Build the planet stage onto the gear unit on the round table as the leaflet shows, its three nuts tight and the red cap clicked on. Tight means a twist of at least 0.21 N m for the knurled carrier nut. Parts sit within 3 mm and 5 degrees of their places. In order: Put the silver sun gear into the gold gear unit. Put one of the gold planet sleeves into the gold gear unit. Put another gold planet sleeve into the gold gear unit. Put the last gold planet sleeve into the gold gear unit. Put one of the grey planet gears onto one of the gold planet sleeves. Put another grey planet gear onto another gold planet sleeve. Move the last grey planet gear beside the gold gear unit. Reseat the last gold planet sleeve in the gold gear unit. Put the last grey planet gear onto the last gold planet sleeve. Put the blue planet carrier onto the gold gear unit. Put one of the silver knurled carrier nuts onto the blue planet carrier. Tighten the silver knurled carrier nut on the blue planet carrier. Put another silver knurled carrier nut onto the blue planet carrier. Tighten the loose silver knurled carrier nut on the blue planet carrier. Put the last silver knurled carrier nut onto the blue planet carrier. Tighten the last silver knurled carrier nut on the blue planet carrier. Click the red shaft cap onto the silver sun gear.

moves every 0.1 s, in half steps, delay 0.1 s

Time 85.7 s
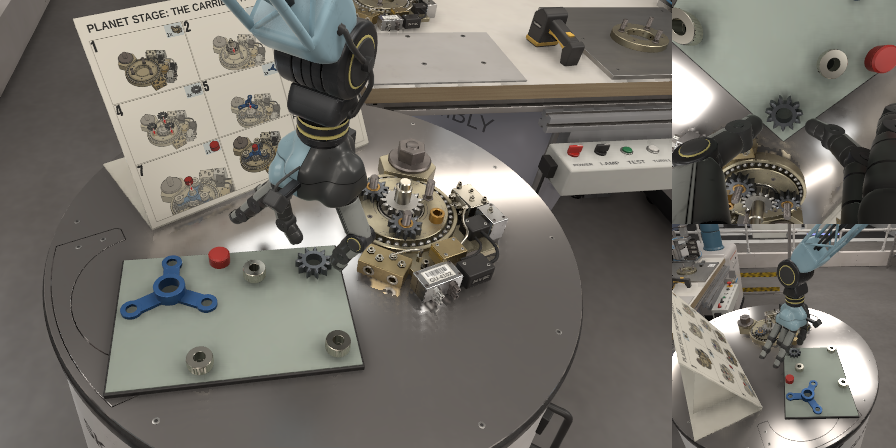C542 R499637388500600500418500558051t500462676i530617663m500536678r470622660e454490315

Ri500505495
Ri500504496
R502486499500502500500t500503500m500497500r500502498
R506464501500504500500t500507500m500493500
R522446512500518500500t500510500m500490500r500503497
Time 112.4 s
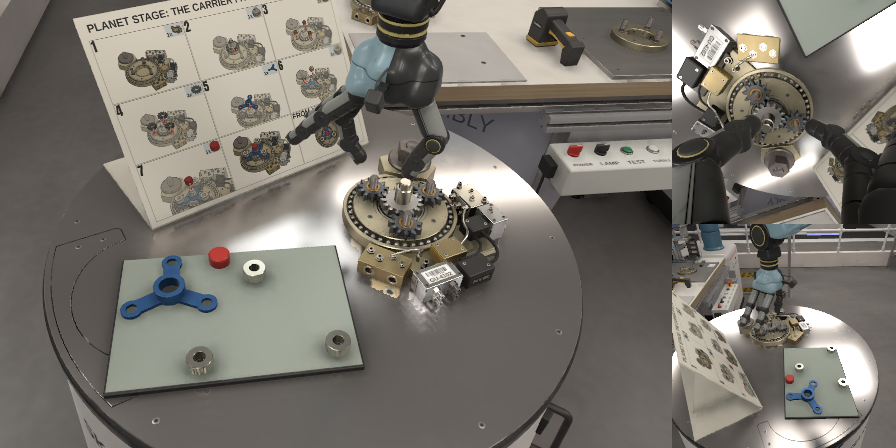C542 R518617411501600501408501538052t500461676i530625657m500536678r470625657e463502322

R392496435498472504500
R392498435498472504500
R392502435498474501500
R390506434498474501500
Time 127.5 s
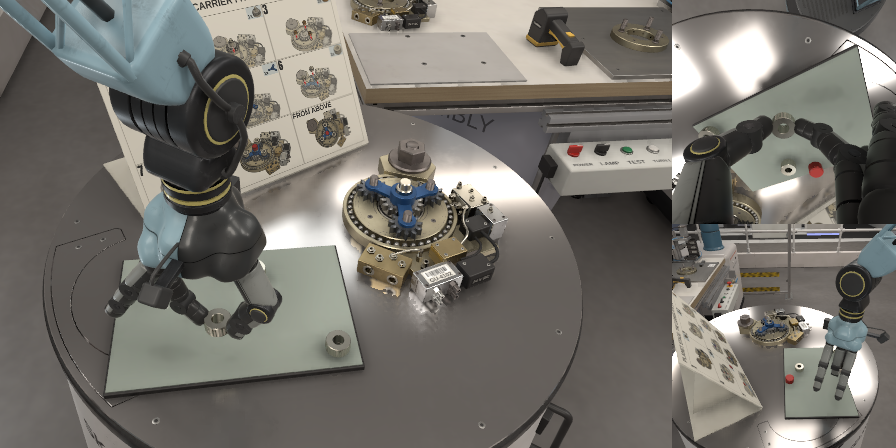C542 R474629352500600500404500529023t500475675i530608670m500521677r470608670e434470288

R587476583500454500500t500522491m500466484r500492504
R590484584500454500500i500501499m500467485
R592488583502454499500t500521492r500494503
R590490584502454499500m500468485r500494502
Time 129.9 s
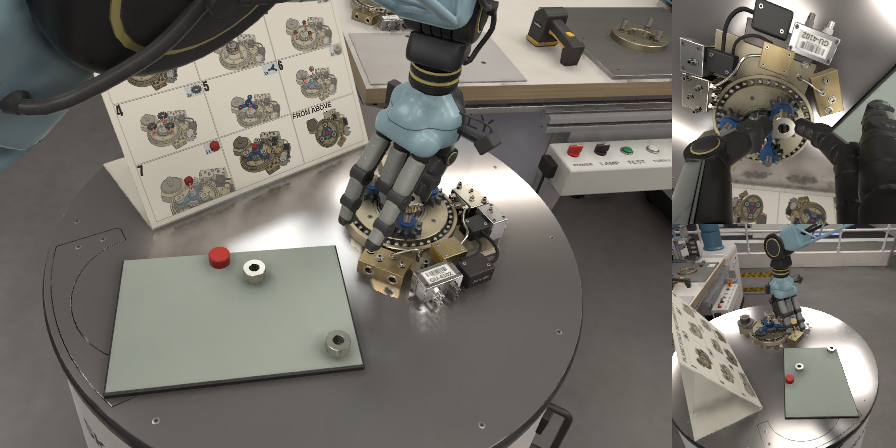C542 R531628405500600500426500432023t500475675i530603674m500521677r470594676e480514311

Rr500516492
Ri500506496r500516491
Ri500506496r500515490
Ri500506496r500515489
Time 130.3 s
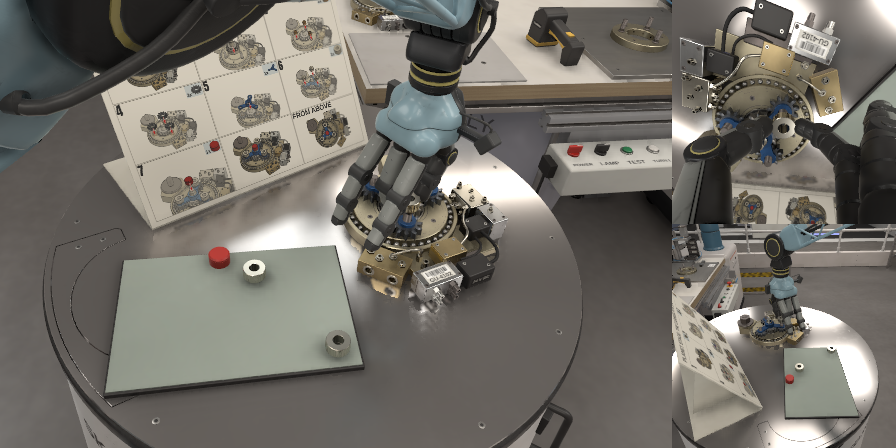C542 R531628405500600500426500432023t500475675i530605672m500521677r470609668e480514311

Ri500506496r500511492
Ri500506496r500507495
Ri500506496r500505496
hold
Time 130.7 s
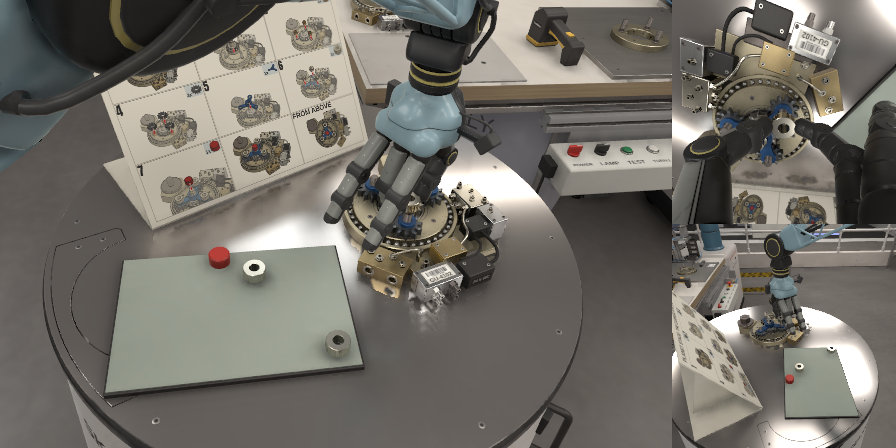C542 R531628405500600500426500432023t500475675i530609669m500521677r470622659e480514311

hold
hold
R499502498
R499504498
R502506499
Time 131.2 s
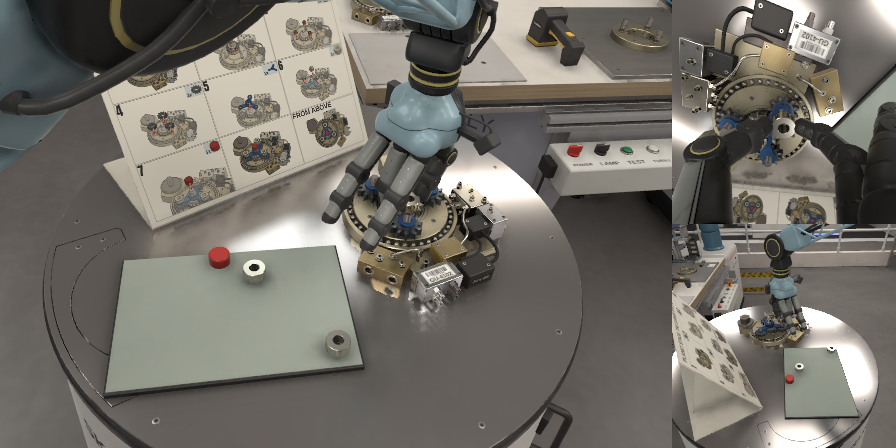C542 R531628405500600500426500432023t500475675i530613667m500521677r470624657e480514311

R502508499
R500508500
R499506498
R500504500
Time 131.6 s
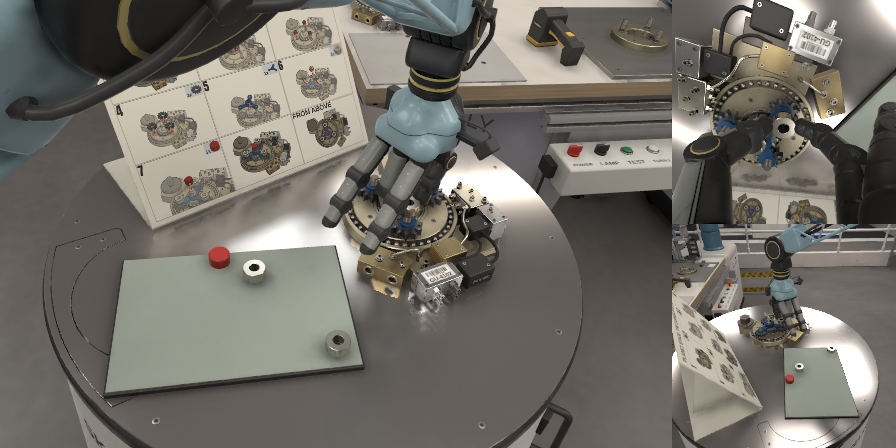C542 R531630405500600500426500432023t500475675i530613667m500521677r470624657e480515311

R500506500
R500508500
R499508498
R499508498
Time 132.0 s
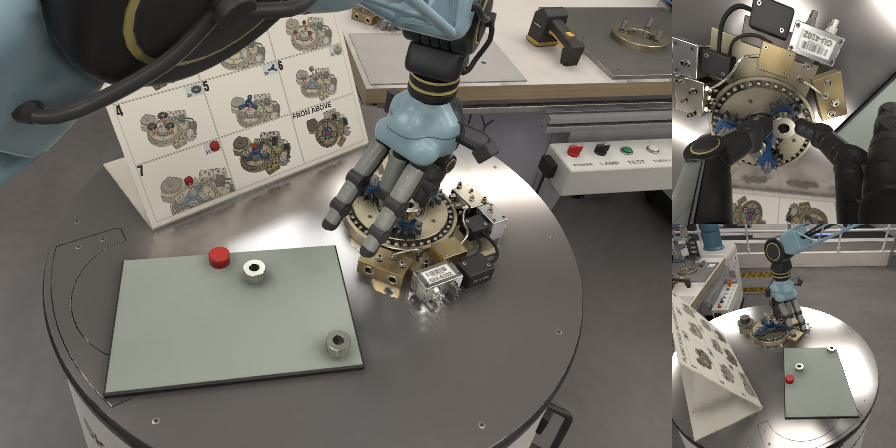C542 R532631405500600500426500432023t500475675i530613667m500521677r470624657e480515311

R499508498
R500500500
hold
R500500500
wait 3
R500500500500516500500
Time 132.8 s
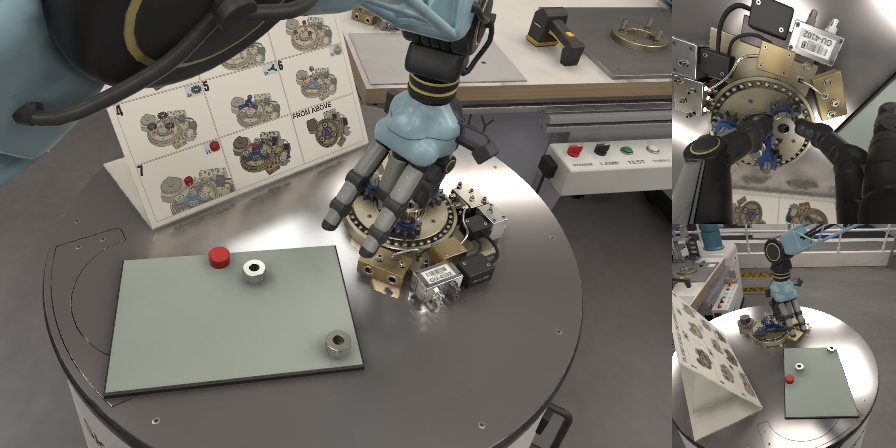C542 R531631405500600500426500433023t500475675i530613667m500521677r470624657e480516311

R500500500500536500500
R500500500500562500500
R500500500500582500500
R500500500500594500500
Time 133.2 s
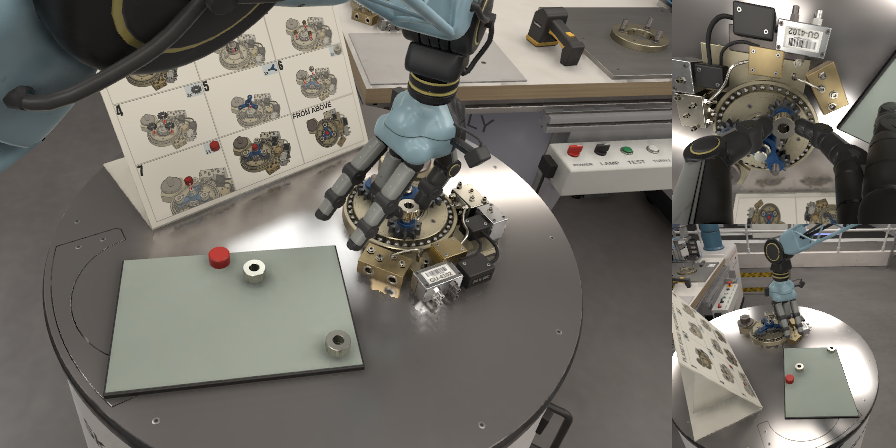C542 R531632405500600500413500452023t500475675i530613667m500521677r470624657e479515313

R500500500502596499500
R500500500502596499500
R500500500500596500500
R501500502500596500500
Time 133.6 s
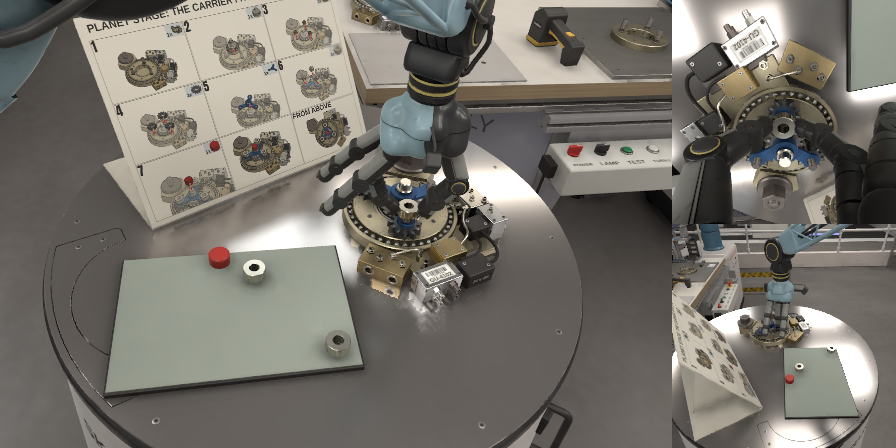C542 R531632405500600500401500517023t500475675i530613667m500521677r470624657e474511318

R500500500500598500500
R500500500500600500500
R500500500500600500500
R500500500500600500500
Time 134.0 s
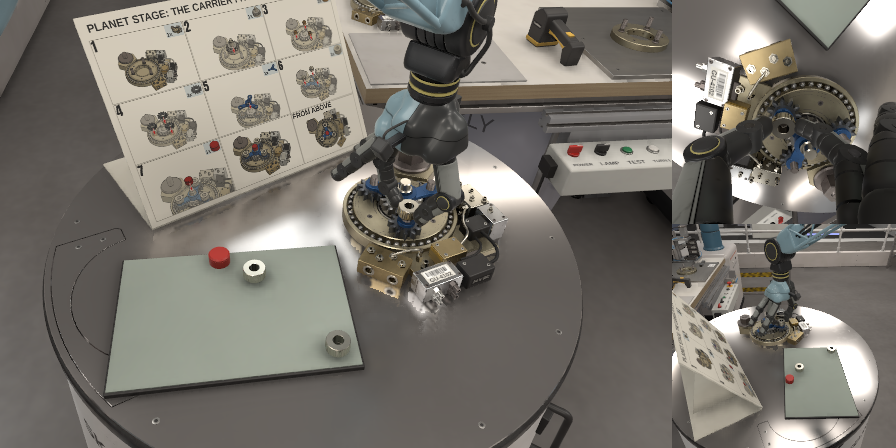C542 R531632405500600500436500576023t500475675i530613667m500521677r470624657e469509323

R500500500500600500500
R500500500500600500500
R503502501500600500500i500506495r500502499
R503504501500600500500
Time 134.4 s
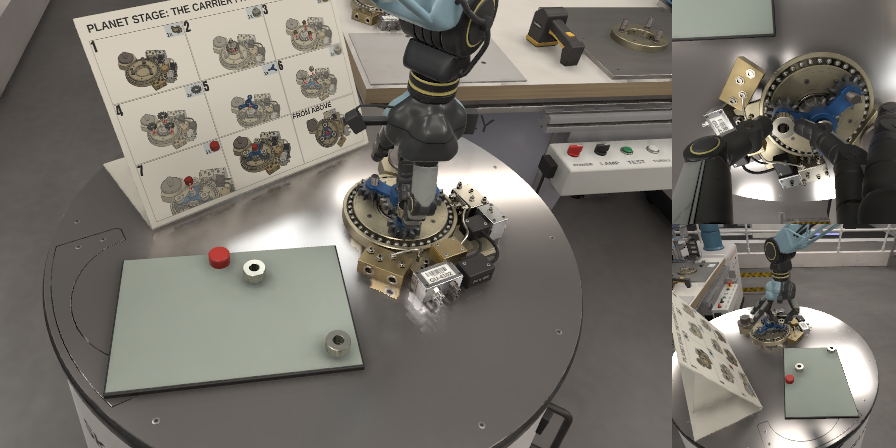C542 R531631405500600501501499600023t500475675i530613667m500521677r470624657e463507328

R503502501498600501500
R500500500498600501500i500506495
R500502500498600501500
R500502500500600500500
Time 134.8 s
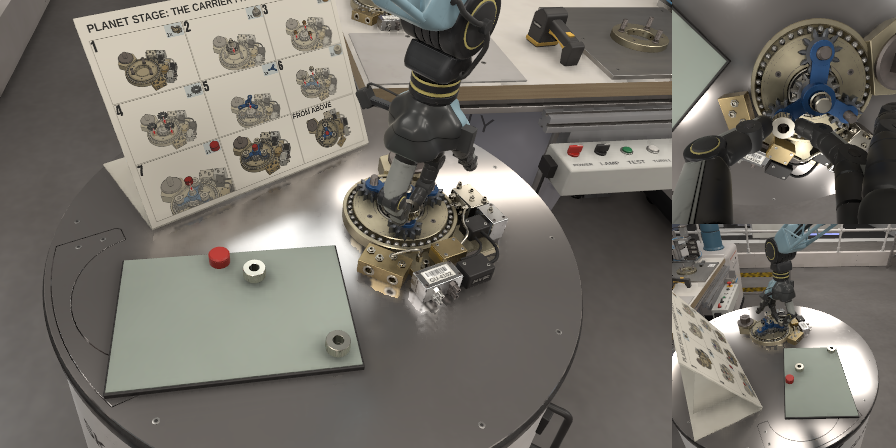C542 R532632405499600500566500575023t500475675i530615665m500521677r470626655e458507334

R500500500500600500500
R500500500500600500500e469504536
R500502500500600500500
R500502500500600500500
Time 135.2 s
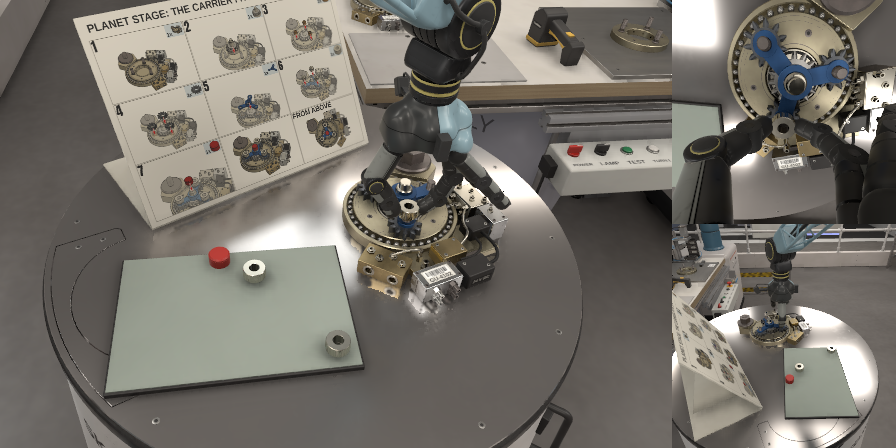C542 R532632405499600500599500513023t500475675i530617664m500521677r470626656e453507340

R500502500500600500500
R500502500500600500500
R500502500500600500500
R500502500500600500500
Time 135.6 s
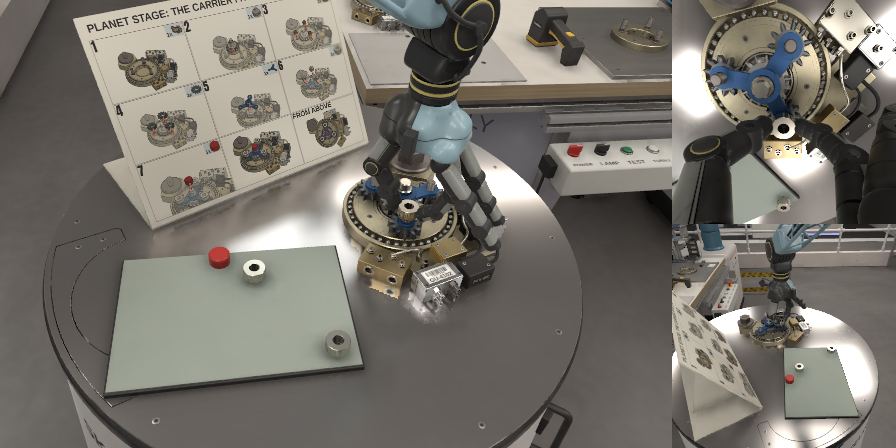C542 R532632405500600500583500445023t500475675i530617664m500521677r470626656e447509346

R500502500500600500500
R500502500501598502500
R498502501501596502500
R500502500500596500500
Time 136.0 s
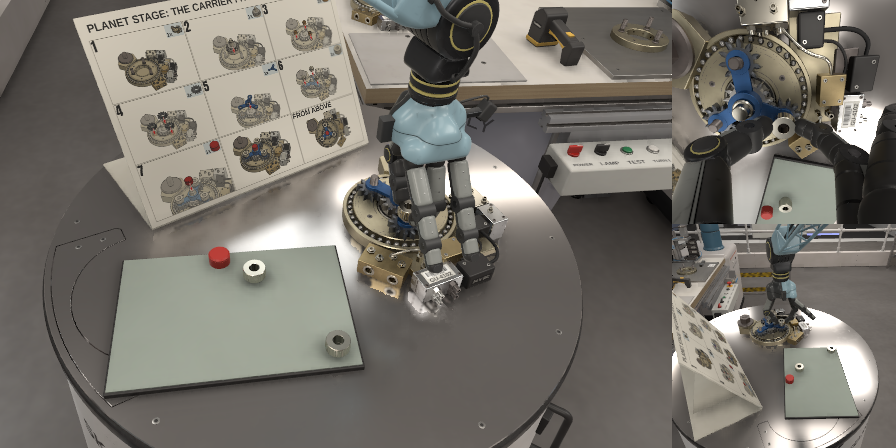C542 R532632405500600500527500404023t500475675i530617664m500521677r470626656e442511352

R498502501500596500500
R498502501500596500500e475520531
R498502501501596502500
R499502503500578500500
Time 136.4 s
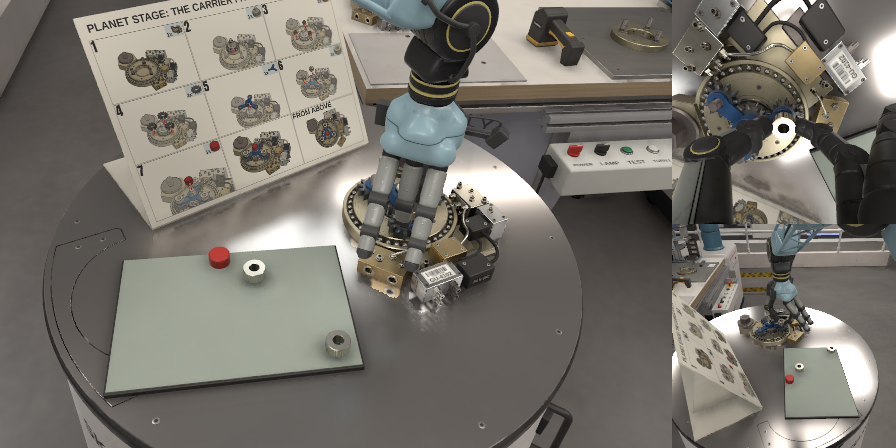C542 R532632405500600500460500409023t500475675i530617664m500521677r470626656e437514358

R501502502500542500500
hold
hold
hold
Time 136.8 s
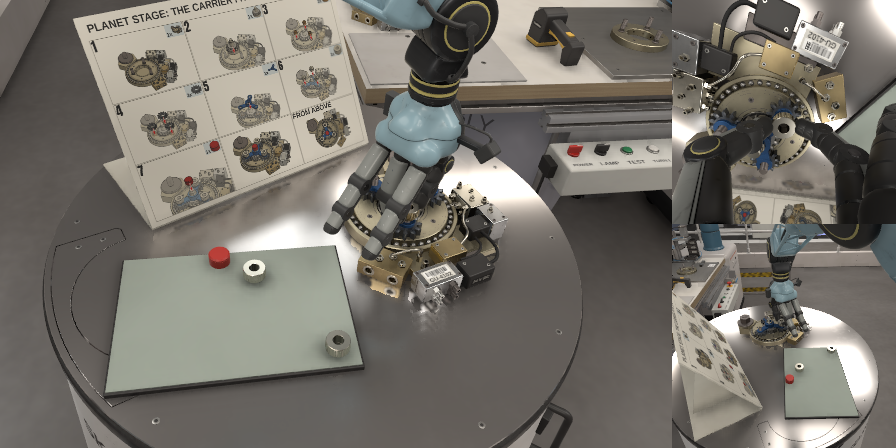C542 R532632405500600500430499429023t500475675i530617664m500522677r470626656e435516361

hold
Rt500515494i500504496m500476490
R498498501t500505498i500502499m500491497
R498496501502492499500t500499500i500501500m500500501
R498492501500478500500m500501500
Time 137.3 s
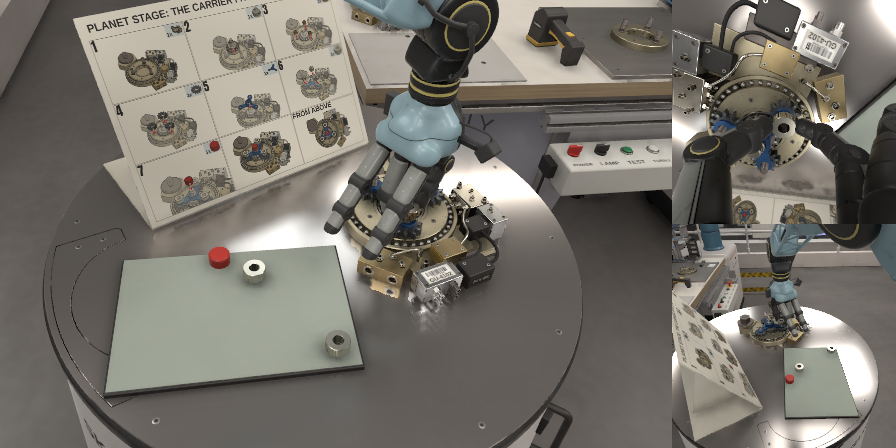C542 R532632405500600500430500429025t500475675i530617664m500523677r470626656e435516361

R500480500495446503500t500499500
R501472497489418505500t500499500m500500499
R502476496484402506500t500498500m500501499
R499490498483400504500i500503497m500503500
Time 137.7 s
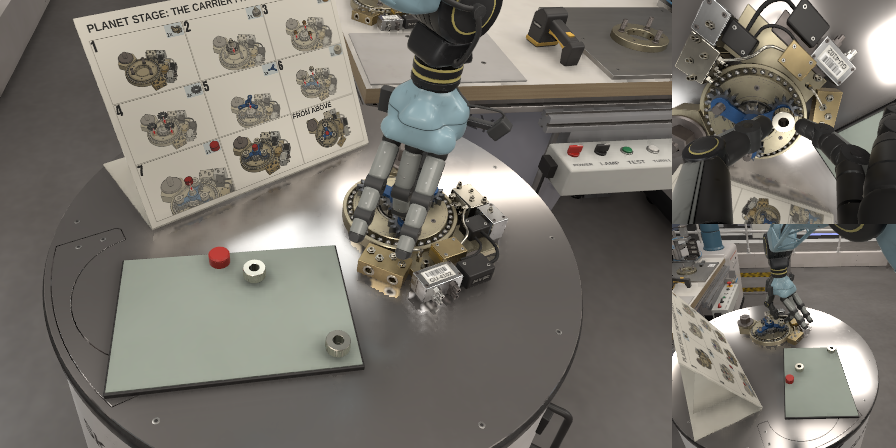C542 R532628405499600495466495406027t500473675i530617664m500524677r470626656e437515358

R499500503483400500500t500498501i500505495m500504501r500499501e499506506
R498502504484400498500t500498501
R497498502489400498500i500509492
R499498498496402498500i500508493
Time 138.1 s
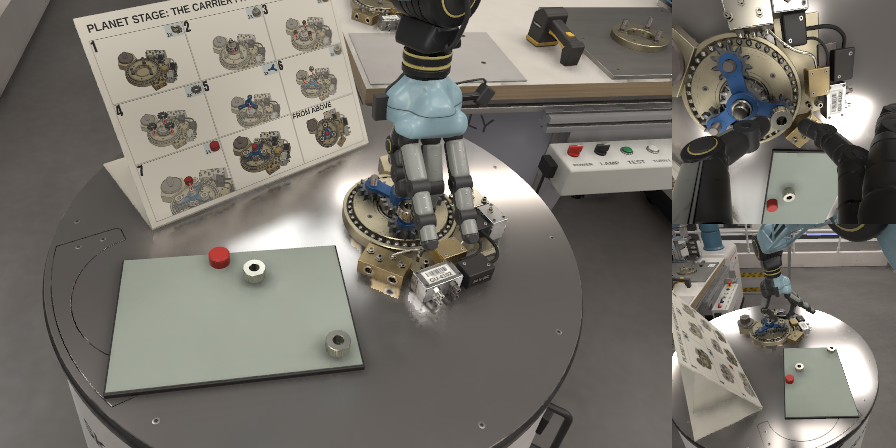C542 R532628405505599485536484408033t500471676i530616664m500527678r470626656e438515358

R498498497499404498500t500499500m500501500
R498498497501404497500i500503497
R499498498501406497500i500503497
R499500498500406500500
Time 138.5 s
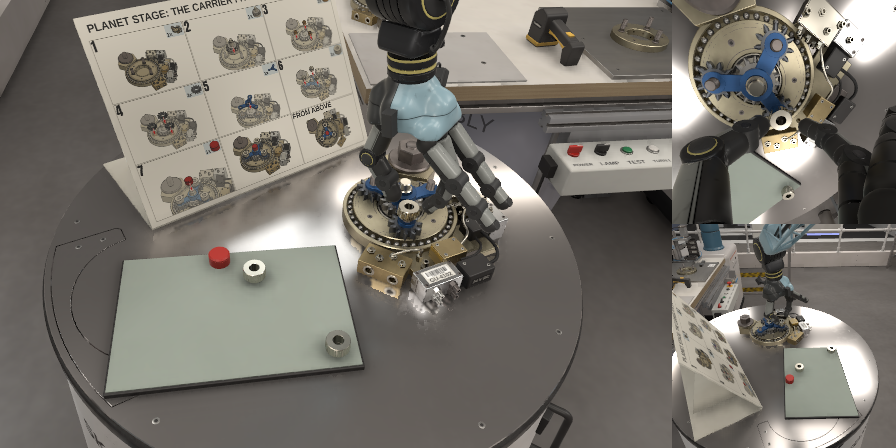C542 R532627405515598491586482452035t500470676i530619662m500528678r470625656e437507351

R501500497500408500500i500506494
R501500497500408500500
R501498497500410500500
R501498497500412500500
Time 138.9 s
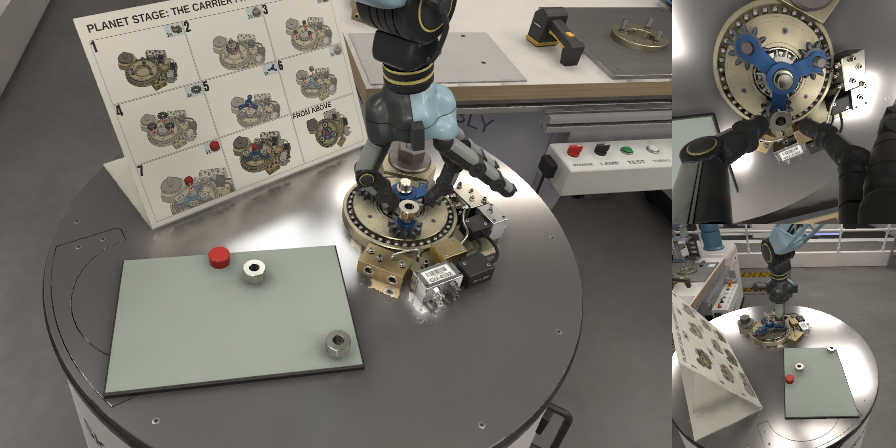C542 R532628405517598502597483515035t500470676i530619662m500528678r470625656e442500341

R502498499501414502500
R501500497501414502500
R502500496501414502500i500503497
R501500497500414500500
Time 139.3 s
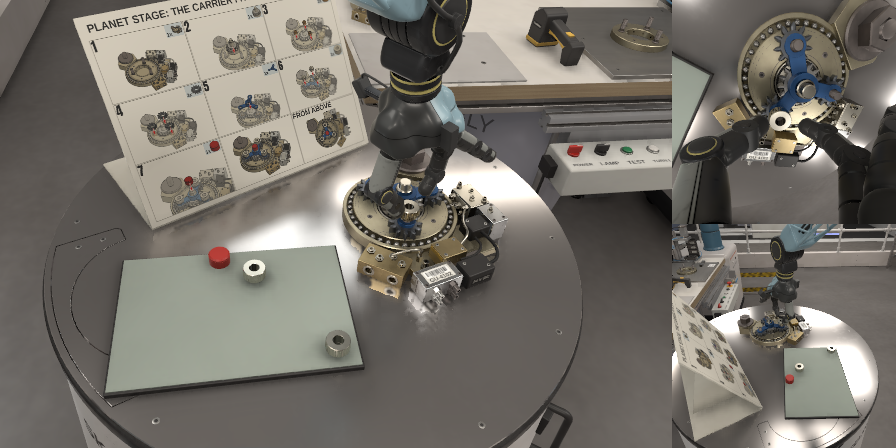C542 R532628405513599511570483569035t500470676i530619662m500528678r470625656e451497330

R502500499500414500500i500506495
R502500499501414502500
R503502498501412502500i500508493
R503502498499410503500i500503497
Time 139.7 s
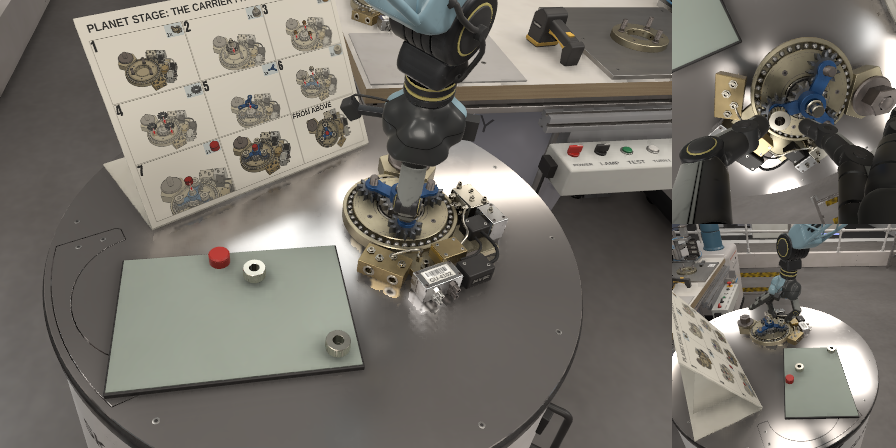C542 R531627405503599517517483597035t500470676i530623659m500528678r470625656e461499319

R502500499498408501500
R502500499500406500500
R502502499500404500500
R502502499498404501500
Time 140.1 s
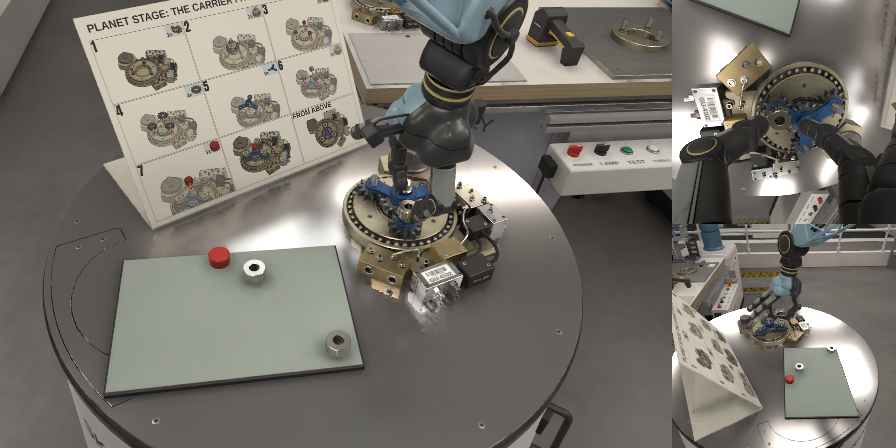C542 R531627405493599515453483587035t500470676i530624657m500528678r470625656e472506313

R501502502498404501500
R499504503498402501500
R500510500498400501500
R500518500498400501500
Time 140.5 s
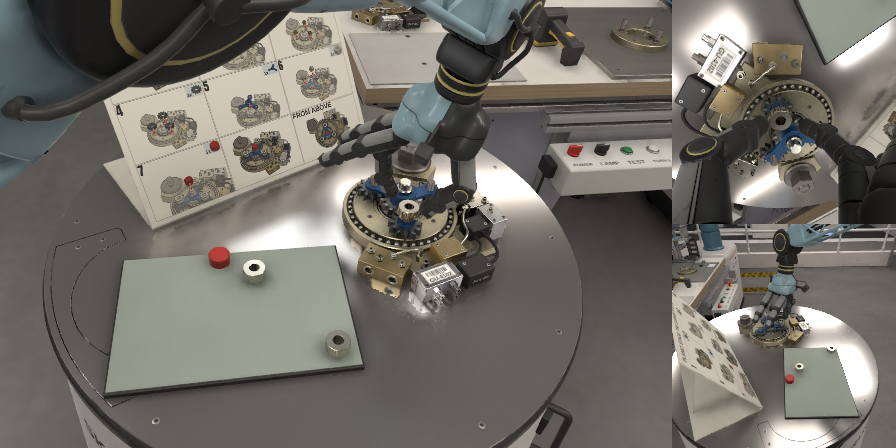C542 R532628405484599506408483536035t500470676i530624657m500528678r470625656e480516311

R499522503500402500500
R499520503500416500500
R498510501500452500500
hold
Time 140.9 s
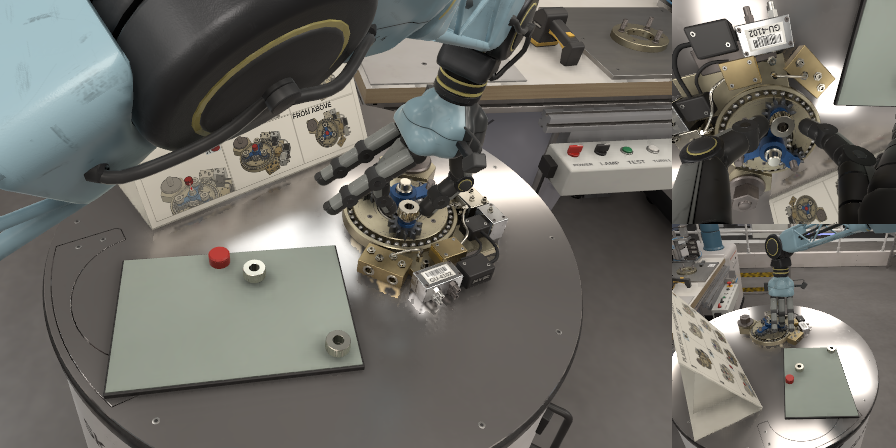C542 R532632405483598496405482475035t500470676i530624657m500528678r470625656e485525314

R499500498499500498500
hold
R500500500
R500498500500502500500t500503500m500497500
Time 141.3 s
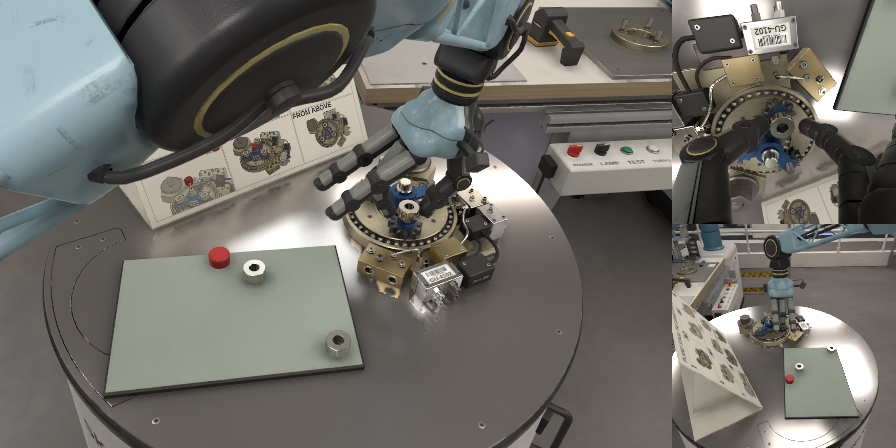C542 R531632405483598495405483473035t500470676i530624657m500528678r470625656e485526315

R500498500500504500500t500505500m500495500
R500500500500508500500m500495500
R500500500500514500500t500501499m500498499
R500500500500528500500t500507497i500496503m500489496r500497502
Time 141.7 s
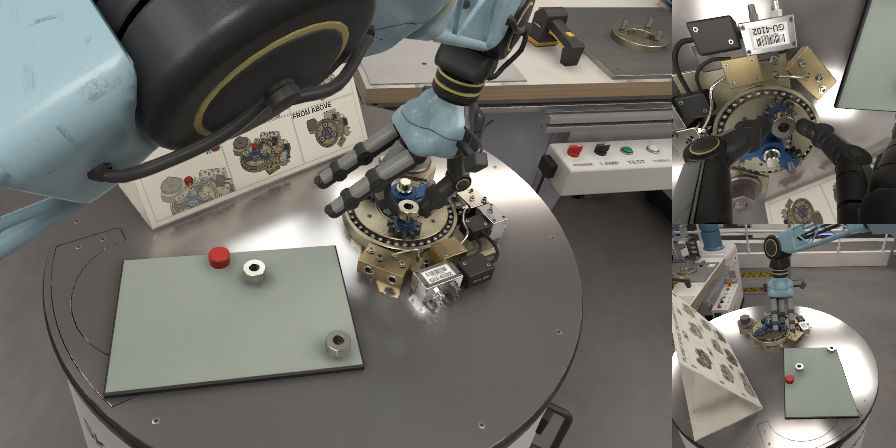C542 R532632405483598496404483477028t500473676i530624657m500524678r470625656e485526315

R499500498501558502500t500513495i500493506m500479492r500493506
R499500498501584502500t500520492i500492506m500469486r500493506
R501498497502596499500t500523491i500492506m500466484r500492506
R501498497502596499500t500523491i500492506m500466484r500492506
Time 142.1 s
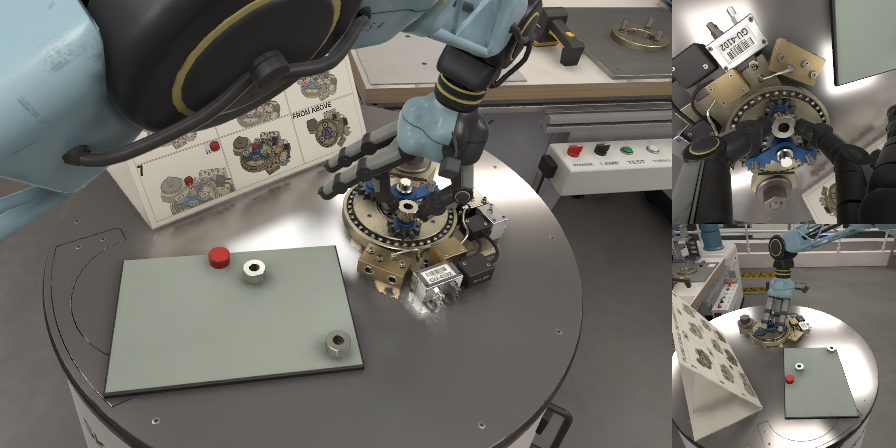C542 R531632405483598503404482520024t500475675i530617663m500522677r470619662e484522313

R499496498501596502500i500492505r500492506
R499498498501596502500t500522492i500492505m500467485r500492505e465452505
R499498498501596502500t500521492i500492505m500468485r500492505
R498496501502596499500i500492505m500469486r500492505
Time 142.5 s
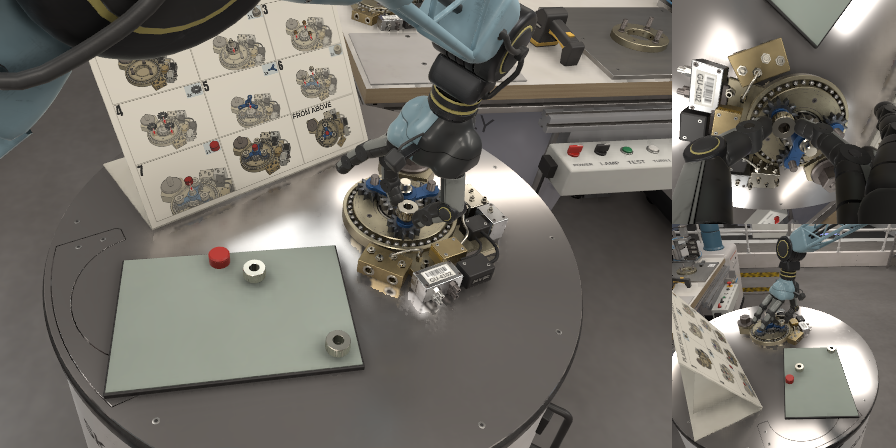C542 R532632405489599513438483577023t500475675i530608669m500522677r470608669e478513312

R498498501502594499500t500520492i500492505m500470486r500492505
R498498501502592499500t500519493i500491504m500471487r500493504
R497498502501590502500
R497496502501590502500i500495502
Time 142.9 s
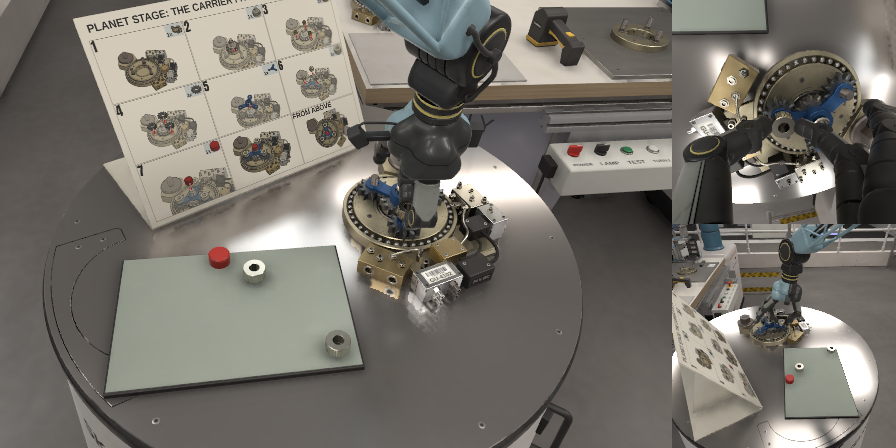C542 R532632405500599517500483599023t500475675i530597675m500522677r470600674e469504316

R497498502502590499500m500472487r500498501
R498498504502588499500m500472488
R498496504500588500500
R499498503500588500500
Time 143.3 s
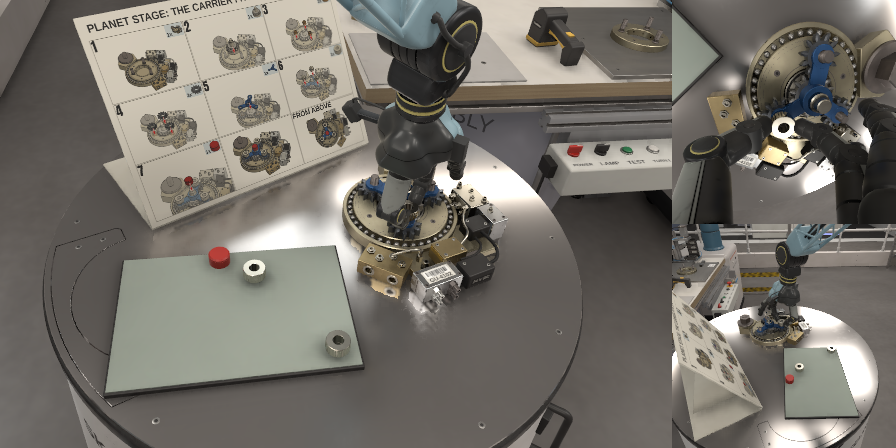C542 R531632405509599514558483579023t500475675i530594676m500521677r470598675e458500325

R498498504499586498500t500518493m500473488r500499500
R498496504499586498500
R498498504500588500500
R499498503502590499500t500518494m500474489r500498501
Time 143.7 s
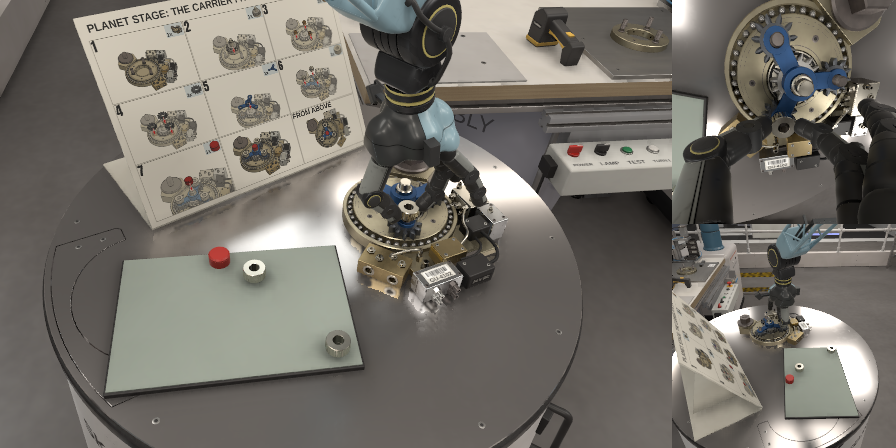C542 R531632405516599505594484530024t500475675i530594676m500522677r470597676e448500336

R498498504499590498500
R498498504499592498500
R499498503499592498500t500517494r500499500
R499498503500594500500t500516494m500475489
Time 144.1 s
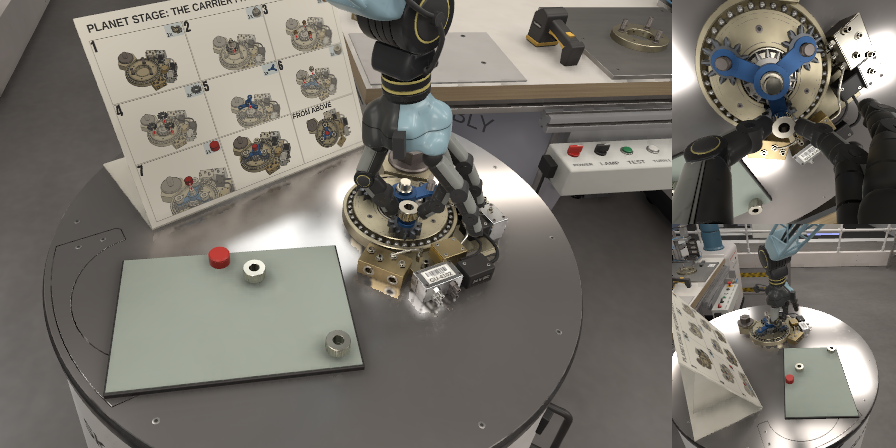C542 R531632405516599495593483467024t500475675i530594676m500522677r470595677e440504348

R501498502498580501500
R501498502498546501500t500515495m500476490
hold
R500498500499502498500m500477490
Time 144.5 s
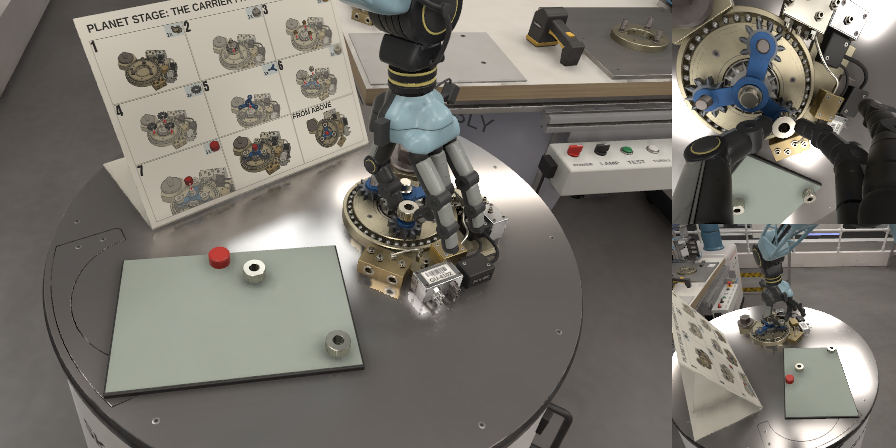C542 R531632405512599488569483429024t500475675i530594676m500522677r470594676e437511355

hold
hold
R500496500t500509497m500486495
R500494500500498500500t500501499m500497499
R500492500500492500500t500499500m500501500
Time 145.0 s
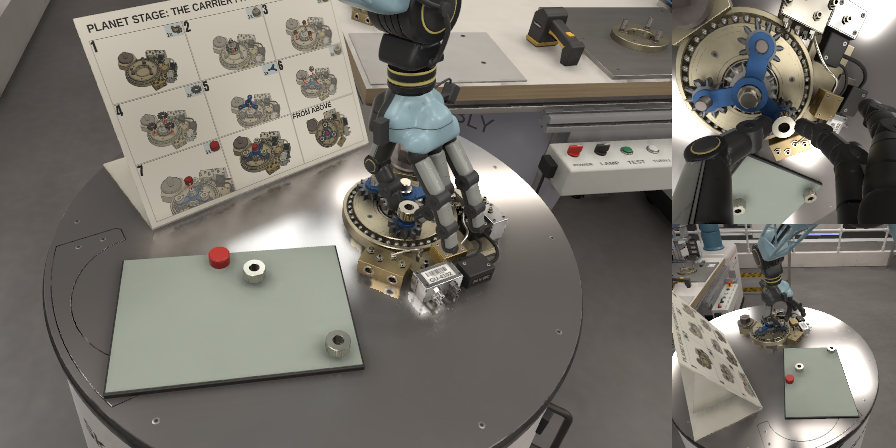C542 R531632405512598488569483429024t500475675i530594676m500522678r470594676e437511356

R499490498500480500500
R501492497500450500500t500499500e499478481
R501498494499422498500m500500499
R501500494499408498500t500497500m500502500
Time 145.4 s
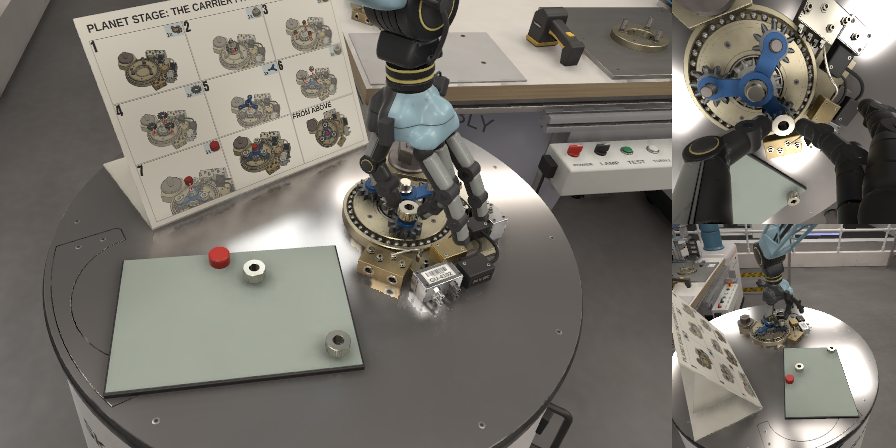C542 R532631405515599491584483448027t500473675i530594676m500524678r470594676e437509353

R501498494500406500500t500497500
R502498496500408500500
R501500497500410500500i500504498m500502500r500504498
R499500498500412500500i500507497r500507497
